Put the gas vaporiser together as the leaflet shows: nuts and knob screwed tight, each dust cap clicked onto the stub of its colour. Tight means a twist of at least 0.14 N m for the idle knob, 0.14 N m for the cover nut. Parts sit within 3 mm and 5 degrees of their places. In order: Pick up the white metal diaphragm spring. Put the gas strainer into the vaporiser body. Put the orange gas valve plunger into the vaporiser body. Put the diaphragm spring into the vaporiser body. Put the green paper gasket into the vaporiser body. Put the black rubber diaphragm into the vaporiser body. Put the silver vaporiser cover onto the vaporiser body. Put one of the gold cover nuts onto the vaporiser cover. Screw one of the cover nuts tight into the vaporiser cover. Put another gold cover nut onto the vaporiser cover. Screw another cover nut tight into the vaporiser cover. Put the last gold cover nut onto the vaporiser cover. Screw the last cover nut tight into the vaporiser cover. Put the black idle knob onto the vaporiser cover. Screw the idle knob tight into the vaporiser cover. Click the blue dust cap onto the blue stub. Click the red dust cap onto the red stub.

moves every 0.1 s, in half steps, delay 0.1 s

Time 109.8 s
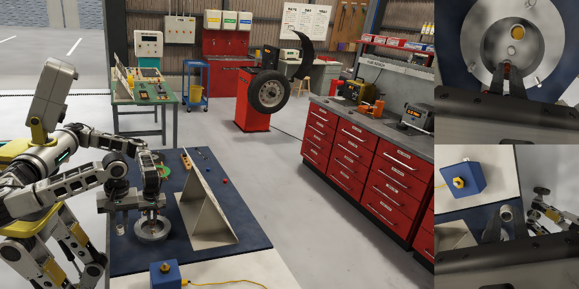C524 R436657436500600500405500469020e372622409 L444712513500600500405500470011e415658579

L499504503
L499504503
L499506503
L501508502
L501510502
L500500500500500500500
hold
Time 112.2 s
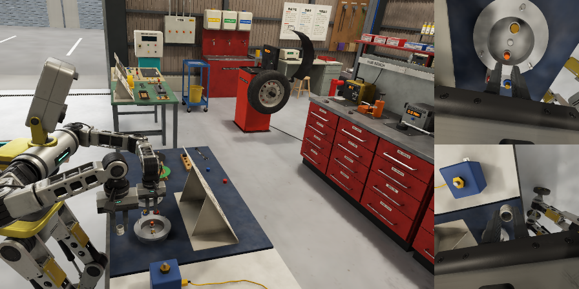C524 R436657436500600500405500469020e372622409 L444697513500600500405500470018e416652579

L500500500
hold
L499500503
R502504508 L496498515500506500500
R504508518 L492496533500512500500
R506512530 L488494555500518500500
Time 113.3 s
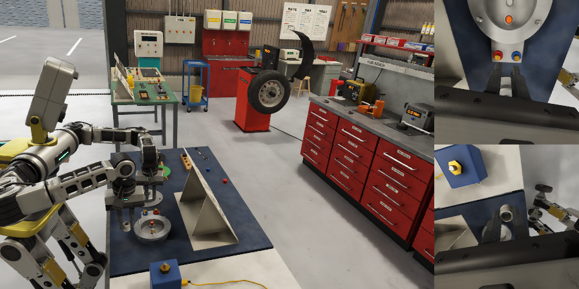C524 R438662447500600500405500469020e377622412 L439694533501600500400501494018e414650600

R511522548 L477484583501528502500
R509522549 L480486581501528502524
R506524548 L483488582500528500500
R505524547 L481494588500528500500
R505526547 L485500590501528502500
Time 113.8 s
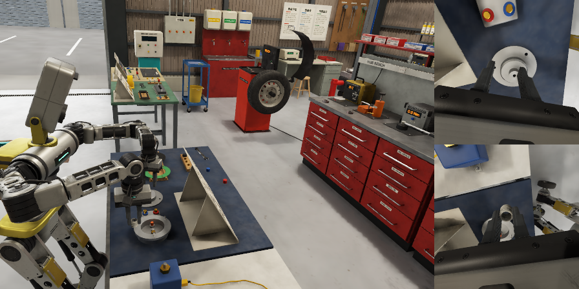C524 R441669460500600500405500469020e383623417 L433690555500600500402500521042e406650620

R505526547e521498521 L488502589501526502500
R505528545e520496521 L490504588500524500500
R504528543 L491506589500526500500
R504528543 L491506589502526499500
R506528544 L491504585502526499500
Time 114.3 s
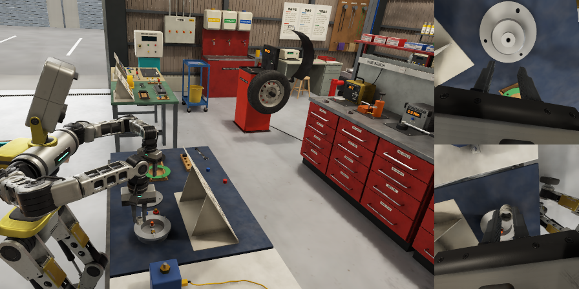C524 R442676472500600500405500469020e389623423 L430691579500600499410500545042e390650638

R508528543 L491502585501526502500
R513528543 L490502588501526502500
R511526544 L488502589500526500500
R505524547 L488502587500526500500
R503524546 L488500587500526500500
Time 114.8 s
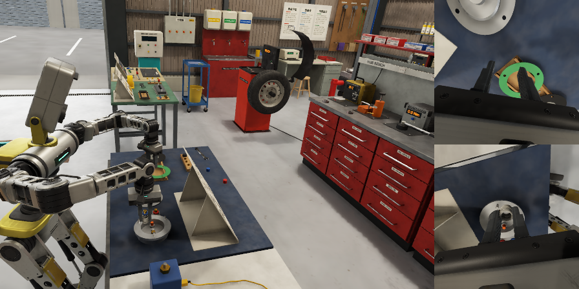C524 R444684484500600500405500469020e396626431 L427692603500600500424500565042e373649649

R503526546 L487500589500526500500
R505526545 L489500590500526500500
R504526543 L490502588502526499500
R505526545 L489502586502526499500
R505526545 L486500583500526500500
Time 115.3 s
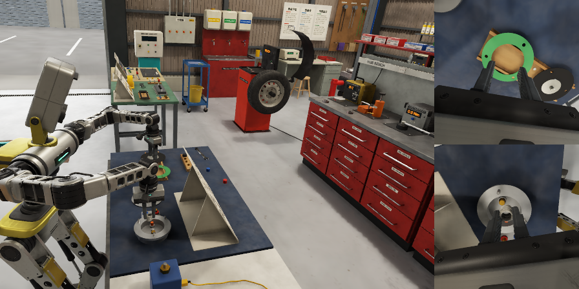C524 R445691496500600500405500469020e402628439 L424692627500600500442500581042e358646655

R504522538 L488498571500522500500
R502516526 L493498553502516499500
R500508513 L496498529503510501500
R500504504 L497500513
L499500503500500500500
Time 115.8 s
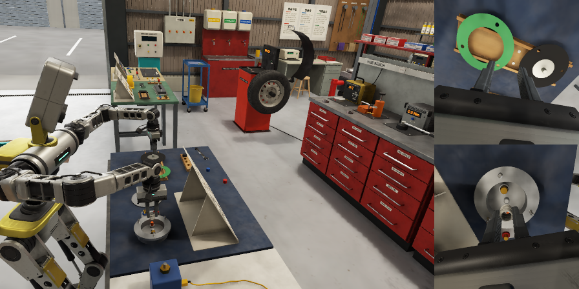C524 R446696505500600500405500469020e405631446 L421692643500600500457500590042e351645656

L500500500
hold
R498506501
R497518504
R498530505
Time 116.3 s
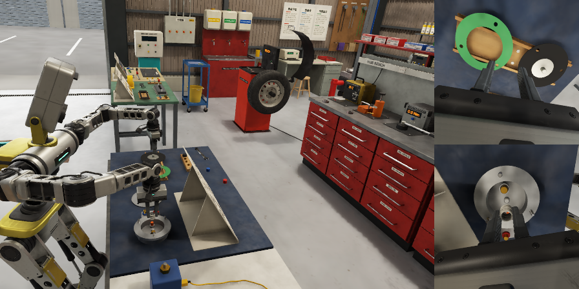C524 R446696505500600500405500469020e406631446 L421692643500600500456500590042e351645656

R502536508
R501538506e504510509
R499538503
R498532501
R498526501
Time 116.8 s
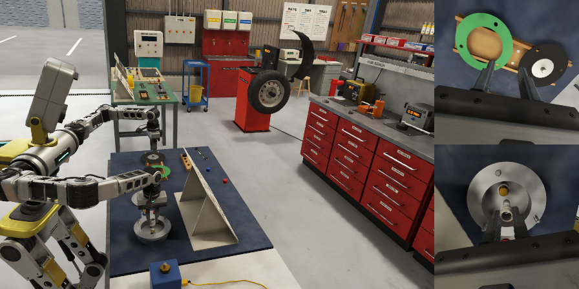C524 R446706506500600500405500469020e407635448 L421692643500600500457500590042e351645656

R498514501
R500504500
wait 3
R501502502
hold
R501504502
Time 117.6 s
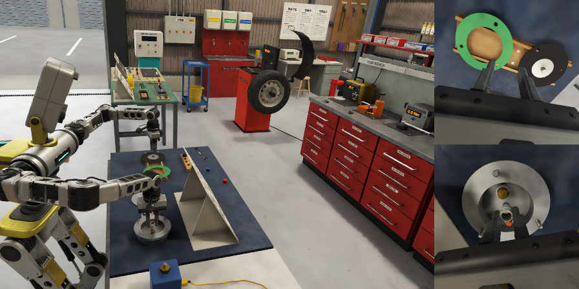C524 R446709506500600500405500469020e407637448 L421692643500600500457500590042e351645656

R500504500
R500506500
hold
R500506500
R500506500
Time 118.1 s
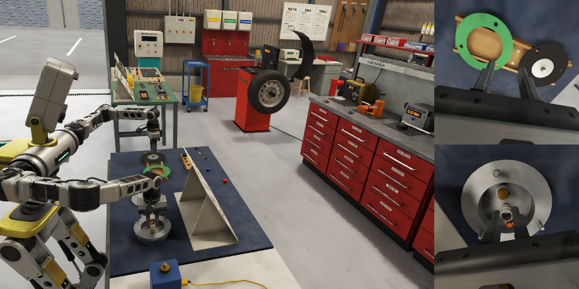C524 R446711507500600500405500469020e407637449 L421692643500600500457500590042e351645656

R500500500
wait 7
R500502500
hold
R500506500
hold
R501508502
R501508502
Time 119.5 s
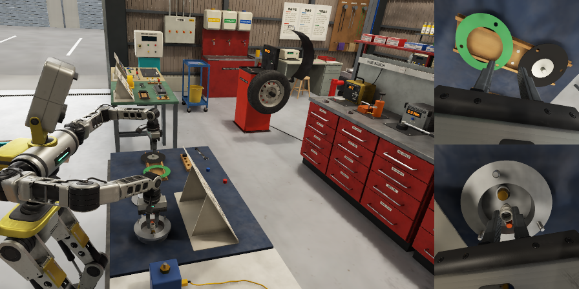C524 R446711506500600500405500469020e407637448 L421692643500600500457500590042e351645656

R500504500
R500504500
R500504500
R501504502
R501506502
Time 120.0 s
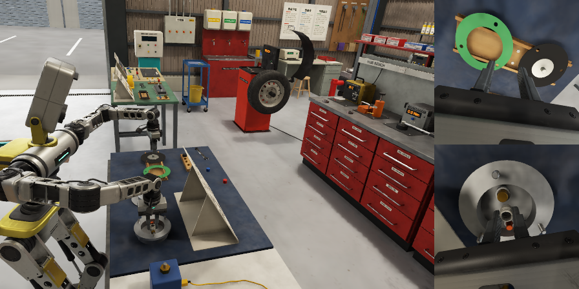C524 R446712506500600500405500469020e407638449 L421692643500600500457500590042e351645656

hold
R500504500
R500504500
R500504500
R500504500
R500506500
hold
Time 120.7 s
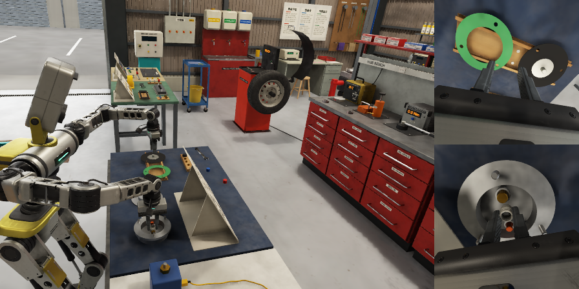C524 R446713506500600500405500469020e407639449 L421692643500600500457500590042e351645656

hold
R500502500
R500500500500500500509
hold
R500496500
R500480500
R500458500
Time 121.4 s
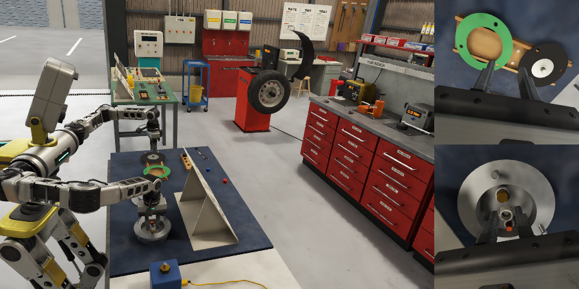C524 R446713506500600500405500469029e407639449 L421692643500600500456500590042e351645656

R500434500
R499420498
R498422496500496500500
R495436494499490498500
R491460487500480496500
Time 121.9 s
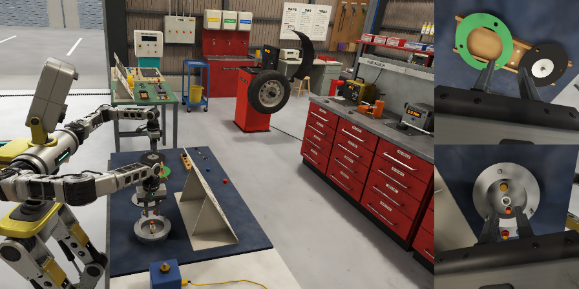C524 R445695506501600500405501467029e406631447 L421692643500600500457500590042e351645656

R491478478499472494500
R491488473501468493500
R491492473501466493500
R491494473501466493500
R490492471499466494500
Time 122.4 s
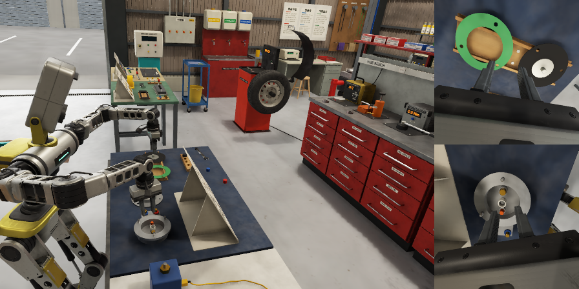C524 R443690500507600501418507443029e402628439 L421692643500600500457500590042e351645656

R488492472498468492500e478492466
R487490473500468491500e477492467
R489492474501466493500
R491492473499466494500
R488492472499468494500
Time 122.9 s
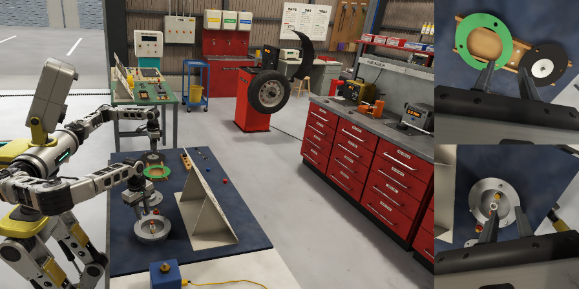C524 R440687492514599505441512420029e396627429 L421692643500600500456500590042e351645656

R486492471501468493500
R487494471501466493500
R490494471500466491500
R490494471498468492500
R489492474499470494500
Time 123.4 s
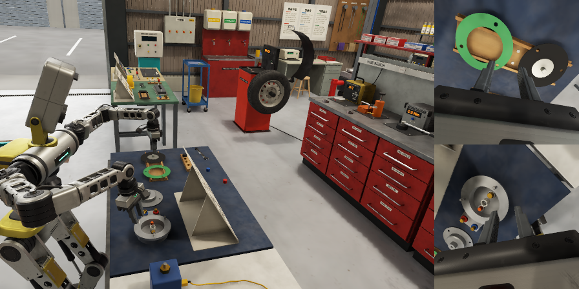C524 R437685485519598510469515406029e388629420 L421692643500600500457500590042e351645656

R492494484500480496500
hold
hold
hold
R495498489499488498500
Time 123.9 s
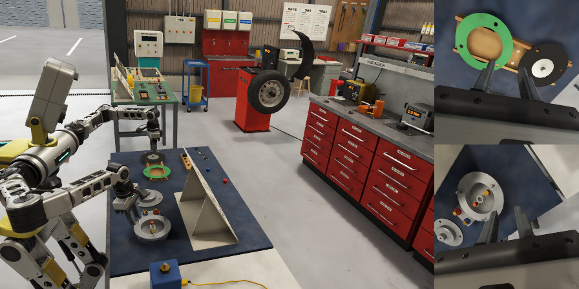C524 R435684482521597512481516403029e384630416 L421692643500600500457500590042e351645656

R488494477500474496500
R486492471501466493500
R487494473501466493500e464504473
R489494474501466493500
R488492472500466491500
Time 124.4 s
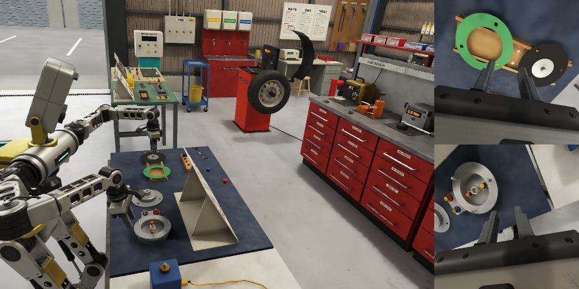C524 R432683476522596517507516402029e377631410 L421692643500600500457500590042e351645656

R487492473500468491500
R486492476499468494500
R486494476499466494500
R487494473500466491500
R486492471500468491500
